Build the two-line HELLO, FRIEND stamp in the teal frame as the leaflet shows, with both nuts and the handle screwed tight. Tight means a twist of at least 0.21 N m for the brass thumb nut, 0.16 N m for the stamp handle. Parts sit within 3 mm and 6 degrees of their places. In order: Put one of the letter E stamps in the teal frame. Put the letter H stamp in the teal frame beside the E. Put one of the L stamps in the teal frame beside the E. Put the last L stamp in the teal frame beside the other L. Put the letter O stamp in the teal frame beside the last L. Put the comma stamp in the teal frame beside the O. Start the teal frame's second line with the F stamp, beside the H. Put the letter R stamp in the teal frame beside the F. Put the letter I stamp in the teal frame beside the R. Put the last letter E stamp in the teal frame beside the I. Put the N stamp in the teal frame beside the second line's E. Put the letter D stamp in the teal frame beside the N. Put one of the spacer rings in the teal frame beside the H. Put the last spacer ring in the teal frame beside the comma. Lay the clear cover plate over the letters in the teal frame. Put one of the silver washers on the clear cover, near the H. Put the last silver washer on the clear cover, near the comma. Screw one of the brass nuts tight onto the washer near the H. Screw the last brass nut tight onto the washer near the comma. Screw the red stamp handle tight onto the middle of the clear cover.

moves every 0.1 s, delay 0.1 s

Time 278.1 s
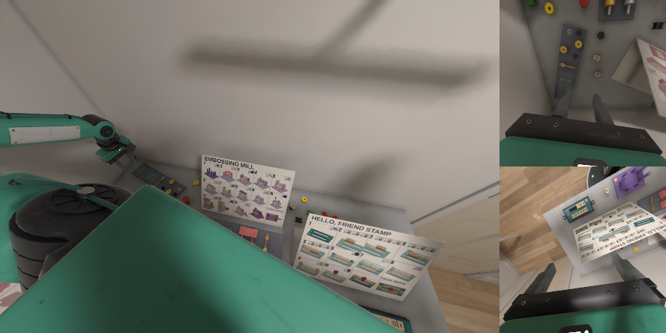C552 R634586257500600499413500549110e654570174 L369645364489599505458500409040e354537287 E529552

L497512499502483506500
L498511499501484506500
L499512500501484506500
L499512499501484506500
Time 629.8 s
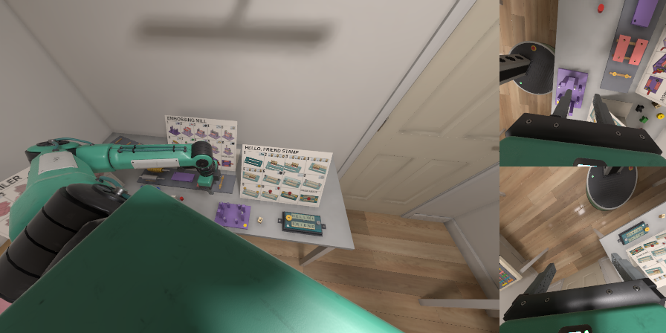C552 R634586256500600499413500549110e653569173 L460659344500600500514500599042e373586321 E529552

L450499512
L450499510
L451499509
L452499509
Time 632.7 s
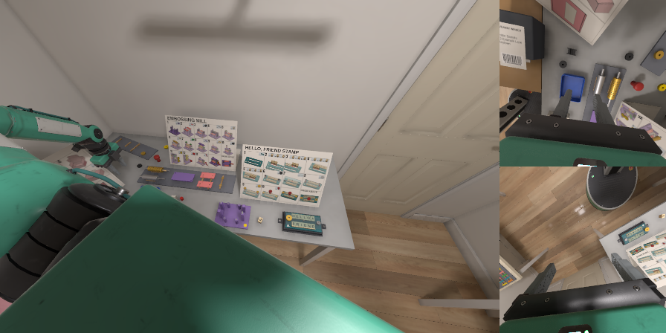C552 R634586256500600499413500549110e653569173 L348661371500600500514500599042e361539308 E529552

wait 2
L500499498
hold
B502502500
B507509500
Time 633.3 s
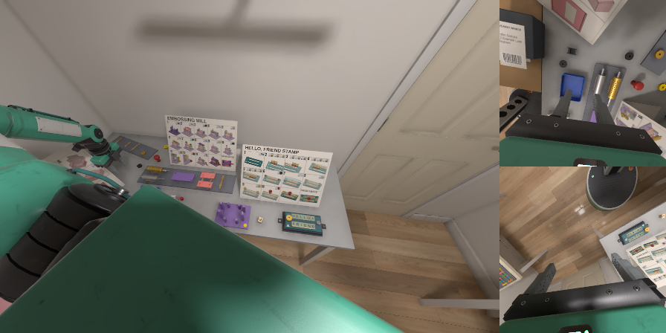C552 R634586256500600499413500549110e653569173 L348661371500600500514500599042e361539308 E529552

B515519499
B524530499
B531538499
B536544499
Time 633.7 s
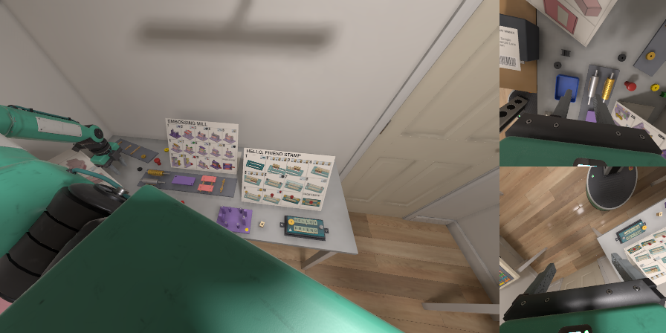C551 R634587257500600500413500549110e653570176 L348659372499600501514500599042e360539310 E529552

B539548498
B540550498
B539549498
B537546499
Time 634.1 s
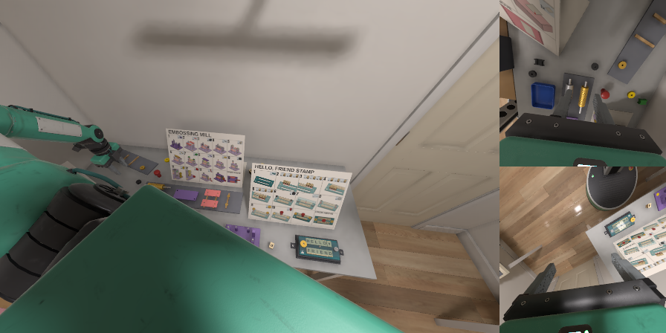C552 R634586257500600499413500549110e654570173 L348661371500600500514500599042e361539307 E529552

B533541499
B527534499
B520525499
B512515500
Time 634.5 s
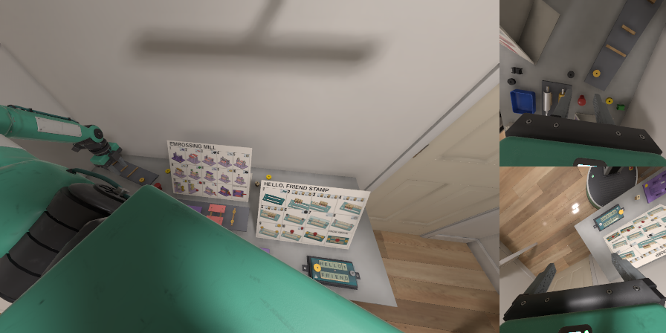C552 R635586256500600499413501549110e654569171 L349661370500600499514500599042e362538306 E529552

hold
hold
hold
hold
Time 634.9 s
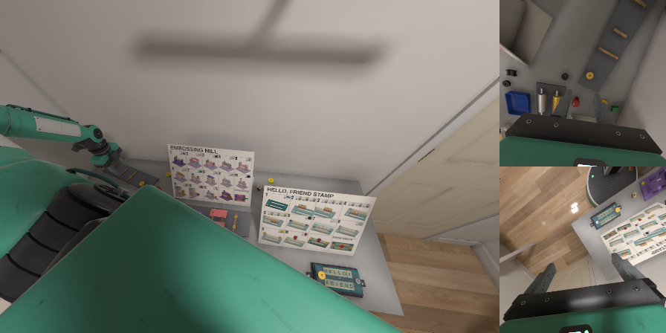C552 R635586256500600499413500549110e653569172 L349660370500600500514500599042e362538307 E529552

hold
hold
hold
hold
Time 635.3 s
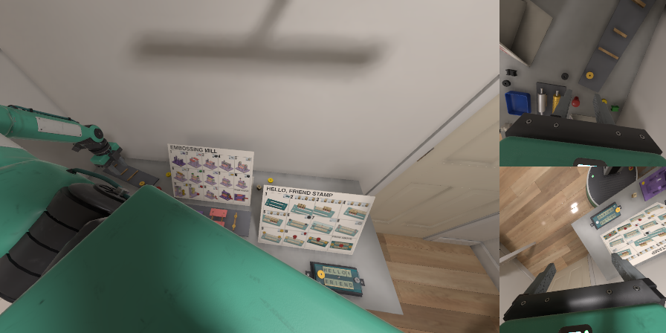C552 R634586257500600499413500549110e654570173 L348661371500600500514500599042e361539307 E529552

hold
hold
L500507502500500500503
L500517504
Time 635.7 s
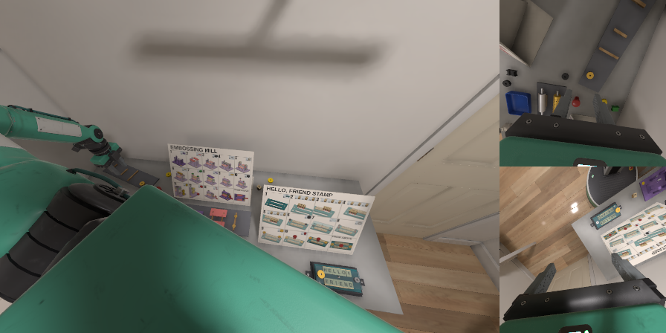C552 R634586256500600499413500549110e653569174 L348660371500600500514500599042e361539308 E529552

L501528505500500500495
L500535506
L500543506500501500500
L500546506
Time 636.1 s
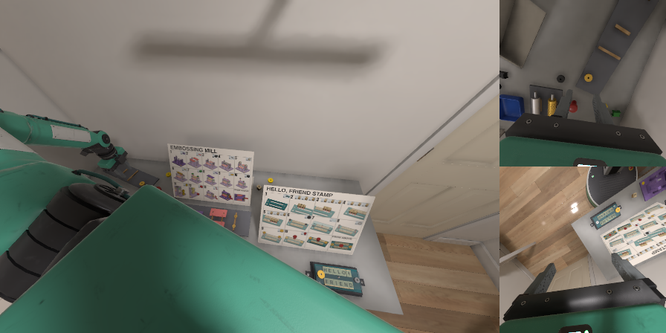C552 R634586256500600499413500549110e653570173 L348672373500600500514500599040e362549311 E529552

L501541506
L501533505
L501524503
L501518501
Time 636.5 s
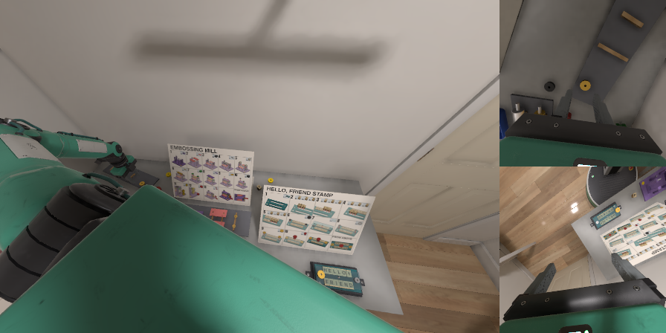C552 R634586256500600499413500549110e654569173 L349689376500600499515501599040e365566315 E529552

L500513500
L500511499
L500509499
L500507499
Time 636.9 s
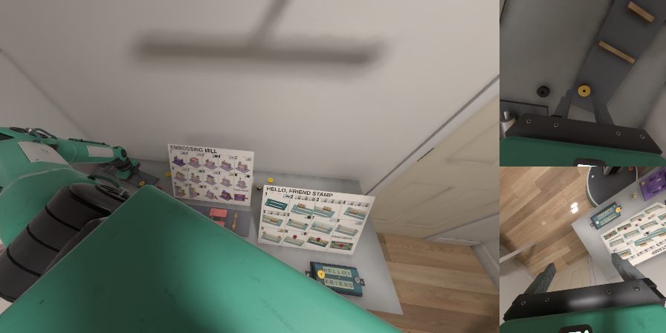C552 R634586256500600499413500549110e653569173 L349696377500600499515501599040e366573317 E529552

L500504499
hold
hold
hold
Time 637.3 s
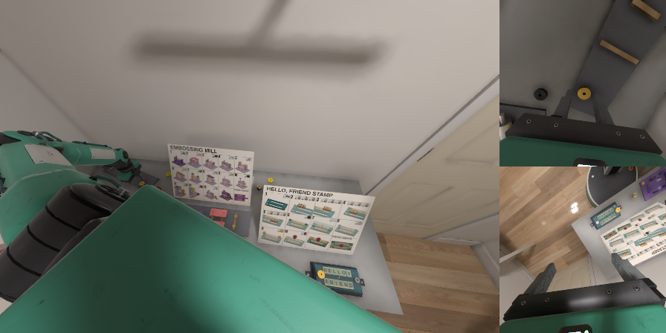C552 R634586256500600499413500549110e653569173 L349699377500600500515500599040e367575317 E529552

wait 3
L500500499500500500496
L500502499
L500503500
L500504500
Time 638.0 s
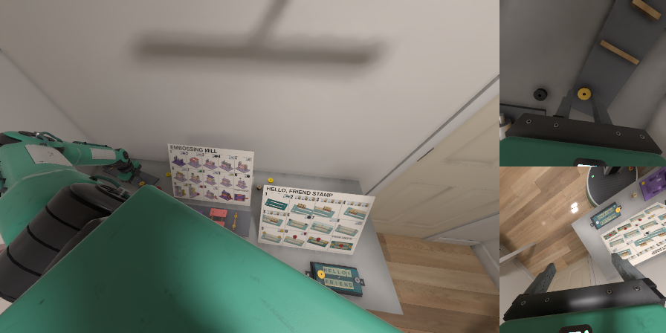C552 R634586256500600499413500549110e653569173 L349699377500600499515501599036e367576317 E529552

L500505500
L500506500501500500500
L500505499
L500504499
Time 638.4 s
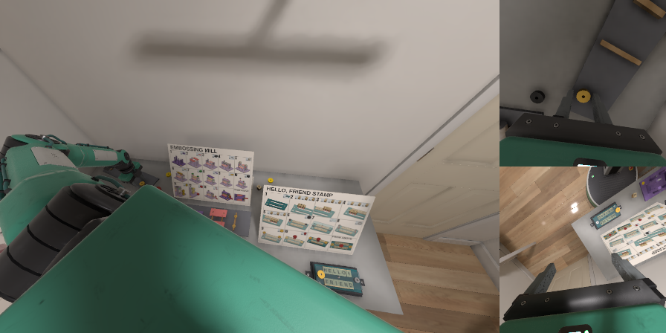C552 R634586256500600499413500549110e653569173 L349702377500600500515500599036e368579317 E529552

L500502499
L501501499
hold
hold
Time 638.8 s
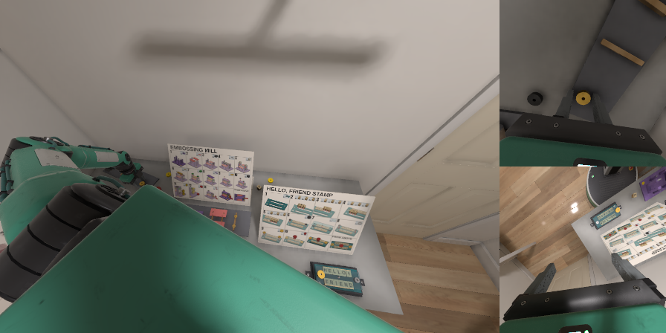C552 R634586256500600499413500549110e653569173 L349704377500600500515500599036e369580317 E529552

L500499499
hold
hold
L500499499
L500500499500501500464
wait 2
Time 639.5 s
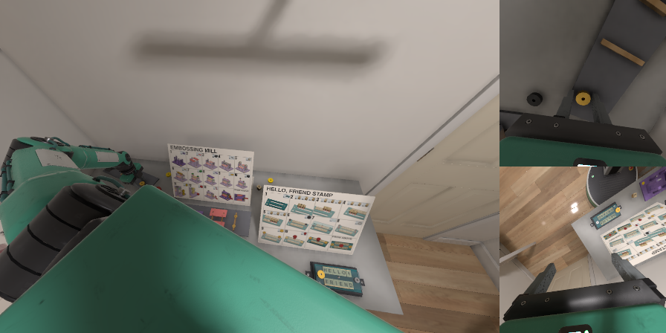C552 R634586256500600499413500549110e653569173 L349704377500600500515500599026e369581317 E529552

L500500499
hold
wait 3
L499492499
L499482499
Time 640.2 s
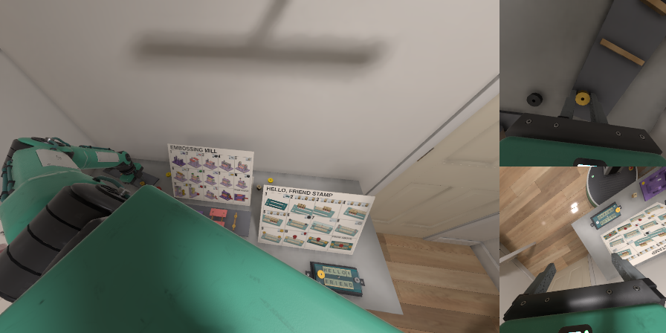C552 R634586256500600499413500549110e653569173 L349704377500600500516500599026e369581318 E529552

L499470499
L501463498
L501455497
L502451496
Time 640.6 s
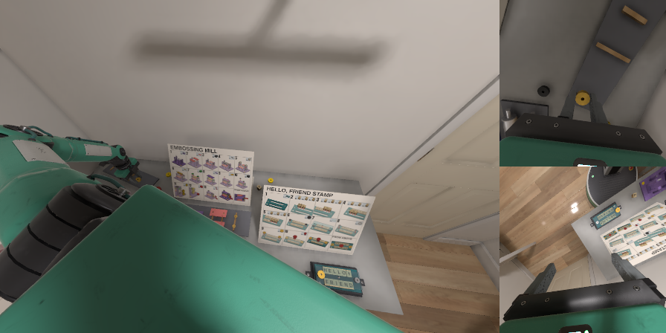C552 R634586256500600499413501549110e654569173 L349691377500600500516500599026e366570316 E529552

L501450494500499500500
L501453492
L501459491
L501465491
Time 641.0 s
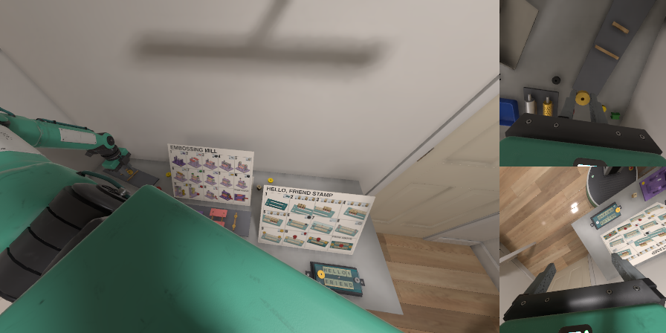C552 R634586256500600499413500549110e653569173 L349671375499600500515500599026e362551312 E529552

L501473492
L501480494
L501490496
L500496498499500500500
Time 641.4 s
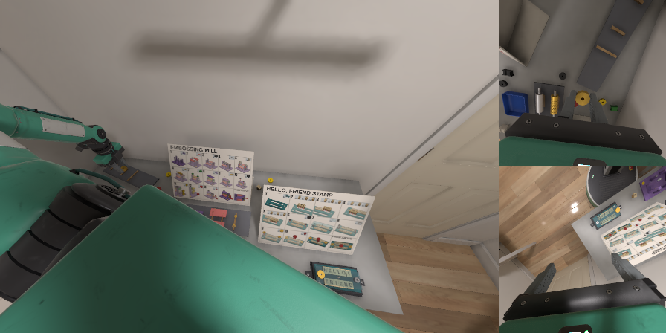C552 R634586256500600499413500549110e653570173 L349661372500600500515500599026e362539309 E529552

hold
hold
hold
hold
B498498500
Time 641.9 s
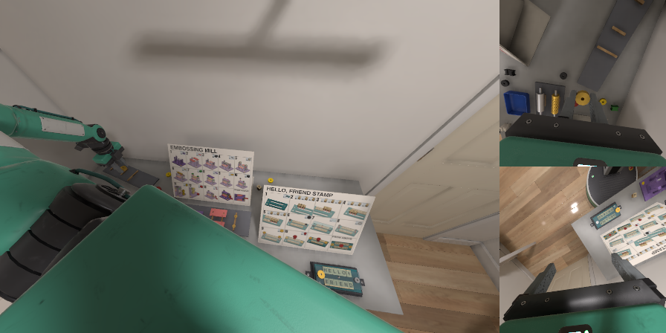C552 R634586256500600499413500549110e654569173 L349661372500600499515501599026e362540309 E529552

B493490500
L500498498 B485479501
B477469501
B470461501
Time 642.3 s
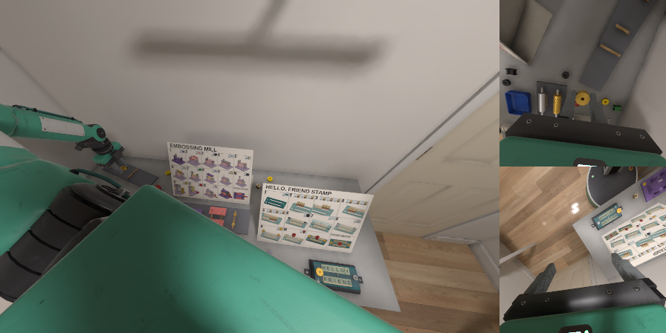C552 R635586256500600499413501549110e655569170 L350662371500600499515501599026e363539306 E529552

B466454501
B463450501
B462449501
B463450501
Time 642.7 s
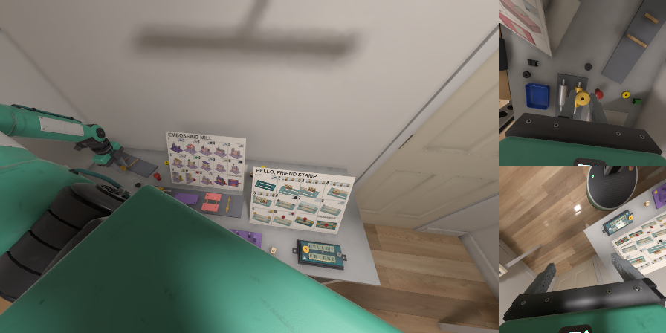C552 R635586256500600499413500549110e653569173 L349661372500600500515500599026e362539309 E529552

B466454502
B471461501
B477469501
B484479500
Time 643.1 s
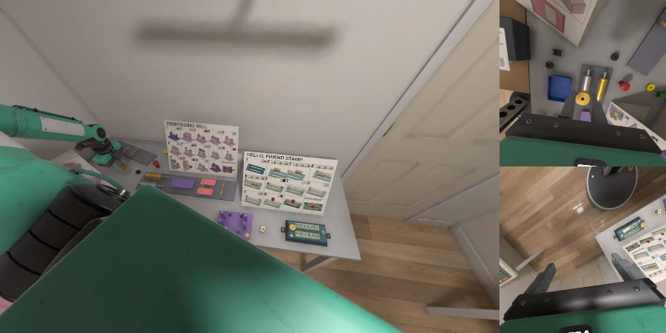C552 R634587257500600500413500549110e653570175 L349661373499600500515500599026e361540310 E529552

B492490500
hold
hold
hold
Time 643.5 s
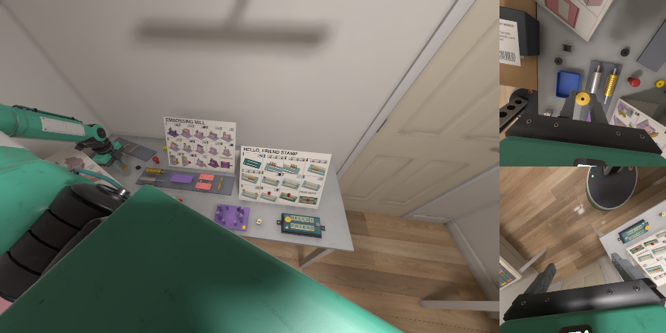C552 R634587257500600500413500549110e653570175 L349661373499600500515500599026e361540310 E529552

hold
hold
hold
hold
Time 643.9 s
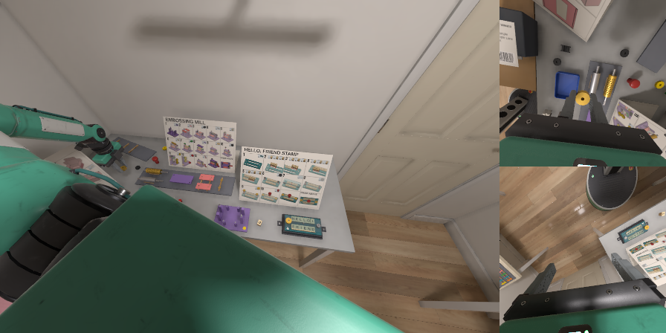C552 R634586256500600499413501549110e653569173 L349661372500600499515501599026e362540309 E529552

hold
hold
hold
L509498496
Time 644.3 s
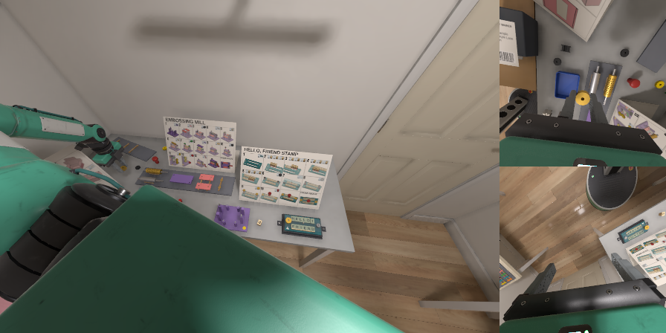C552 R634586256500600499413500549110e654570173 L349661372500600499515501599026e362540309 E529552

L518497493
L529497490
L538496488
L545495487
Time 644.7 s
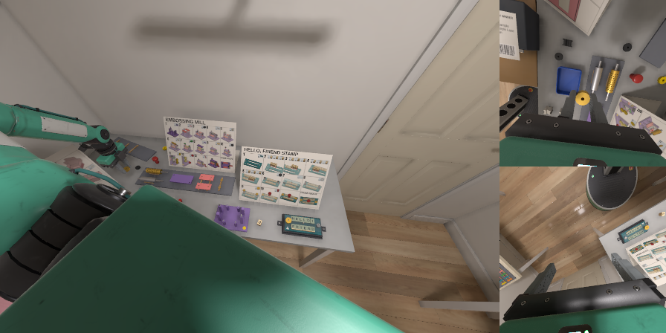C552 R634586256500600499413501549110e654569173 L356661370499600499515501599026e362537308 E529552

L548495487
L549496487
L548497487
L547498486
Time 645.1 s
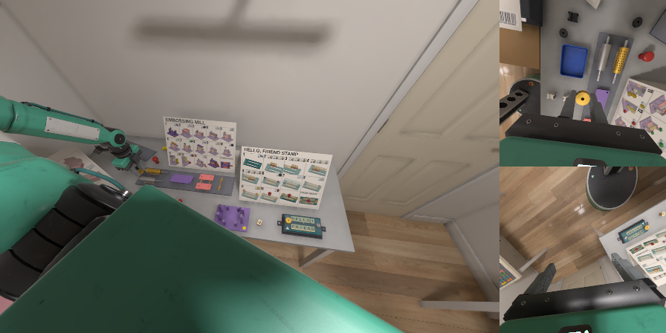C552 R634586256500600499413500549110e653570173 L376659365499600500515501599026e363532308 E529552

L546498485
L547498485
L548498486
L548499486
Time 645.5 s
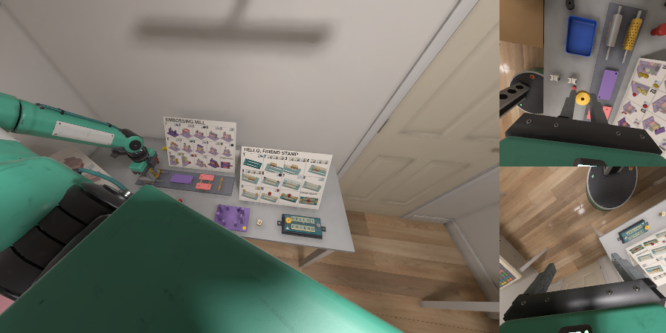C552 R634586256500600499413500549110e653569173 L398659359499600500515501599026e364533310 E529552

L546499485
L547497485
L548495485500501500500
L549496486
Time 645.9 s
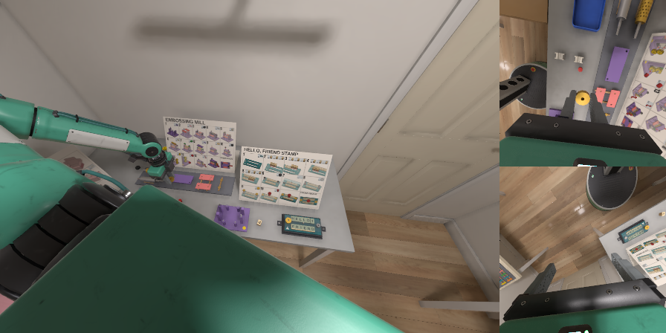C552 R634586256500600499413500549110e653569173 L416658353499600499515501599026e364539312 E529552

L549498487
L549499487
L548500486
L548500486
